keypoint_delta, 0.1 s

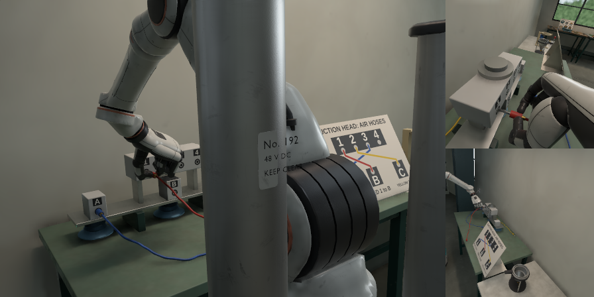R -212 319 1103, -23 91 35, 84 0 55, 1, tips 26 50 154, 27 79 157, 9 64 88, -14 62 79, -32 60 72. Base. Camera 490, -1 21 98, 100 4 0

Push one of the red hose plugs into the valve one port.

R498499503503500503496500498t502512494i501490495m500500500r500500500l500500500 B500500500
